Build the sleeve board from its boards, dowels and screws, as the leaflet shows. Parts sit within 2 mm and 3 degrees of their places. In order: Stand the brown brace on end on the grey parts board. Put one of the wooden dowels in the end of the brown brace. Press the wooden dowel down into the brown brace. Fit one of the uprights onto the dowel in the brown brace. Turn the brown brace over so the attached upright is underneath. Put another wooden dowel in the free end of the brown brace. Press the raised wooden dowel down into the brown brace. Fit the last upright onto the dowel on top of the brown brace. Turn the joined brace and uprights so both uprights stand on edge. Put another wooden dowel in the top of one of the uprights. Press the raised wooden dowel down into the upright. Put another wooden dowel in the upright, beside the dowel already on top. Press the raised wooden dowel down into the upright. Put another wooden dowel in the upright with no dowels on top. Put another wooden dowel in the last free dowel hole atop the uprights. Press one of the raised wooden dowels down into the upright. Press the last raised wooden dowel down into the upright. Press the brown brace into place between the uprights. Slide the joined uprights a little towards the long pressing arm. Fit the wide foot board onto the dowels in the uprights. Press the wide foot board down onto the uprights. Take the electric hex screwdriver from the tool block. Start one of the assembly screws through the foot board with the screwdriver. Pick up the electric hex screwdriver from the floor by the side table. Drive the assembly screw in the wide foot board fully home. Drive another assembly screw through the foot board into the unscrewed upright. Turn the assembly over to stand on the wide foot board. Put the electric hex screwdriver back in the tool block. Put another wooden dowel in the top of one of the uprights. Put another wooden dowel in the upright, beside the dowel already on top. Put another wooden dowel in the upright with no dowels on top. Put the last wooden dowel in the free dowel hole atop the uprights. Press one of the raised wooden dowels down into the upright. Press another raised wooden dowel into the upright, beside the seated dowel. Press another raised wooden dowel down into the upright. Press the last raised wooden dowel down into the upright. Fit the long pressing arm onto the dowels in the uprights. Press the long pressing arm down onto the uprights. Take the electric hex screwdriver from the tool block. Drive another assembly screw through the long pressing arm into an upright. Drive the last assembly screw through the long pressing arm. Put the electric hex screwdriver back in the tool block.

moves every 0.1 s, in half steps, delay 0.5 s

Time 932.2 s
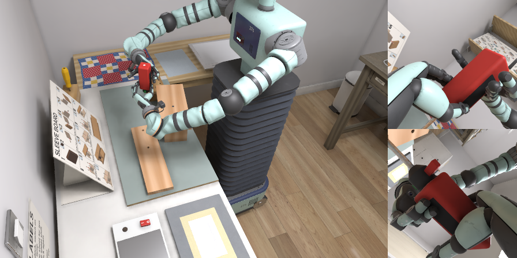C545 R455673488481504402598496481081t512490603i518588605m504589605e473671601 L456687493521480596598510480035t515482604i518433608m506435604e538670452

Rt500505500m500495500
Rt500506500m500495500
Rt500506500m500495500
Rt500506500m500495500
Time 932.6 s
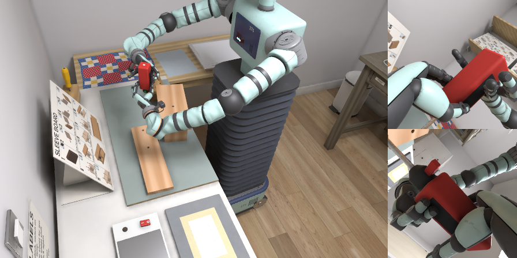C545 R455673488481504402598496481074t512497604i518582606m504586605e473671601 L456687493521480596598510480035t516482604i518433608m506435604e538670452

Rt500506500m500495500
Rt500507500m500495500
Rt500506500m500495500
Rt500505500m500495500
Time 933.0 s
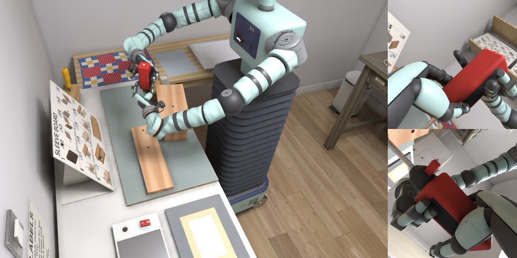C545 R455674488481504402598496481069t512503604i518587605m504581605e473671601 L456687493521480596598510480035t516482604i518433608m506435604e538670452

Rt500504500m500495500
Rm500495500
Rt500503500m500495500
Rm500495500
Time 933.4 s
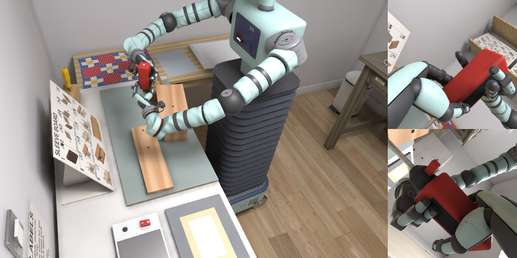C545 R455673488481504402598496481059t512510604i518587605m504575605e473671601 L456687493521480596598510480035t516482604i518433608m506435604e538670452

Rt500502500m500495500
Rt500502500m500495500
Rt500502500m500495500
Rt500502500m500495500
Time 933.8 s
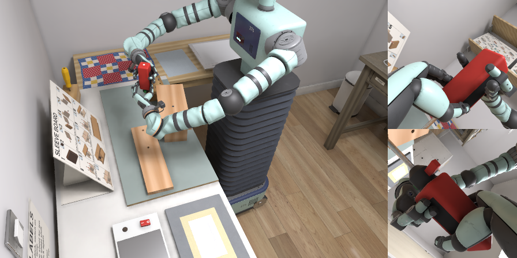C545 R455673488481504402598496481051t512514604i518587605m504568605e473671601 L456687493521480596598510480035t516482604i518433608m506435604e538670452

Rt500502500m500495500
Rt500502500m500495500
Rt500502500m500495500
Rt500502500m500495500
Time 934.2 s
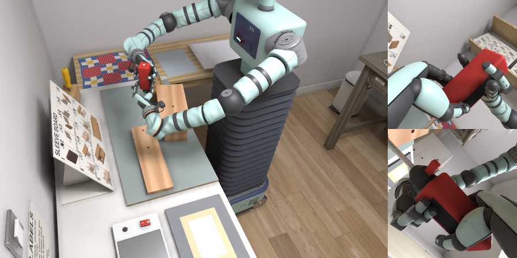C545 R455673488481504402598496481046t512516604i518587605m504563605e473671601 L456687493521480596598510480035t516482604i518433608m506435604e538670452

Rt500502500m500495500
Rt500502500m500495500
Rt500503500m500495500
Rm500495500 Lt503457477m498525489
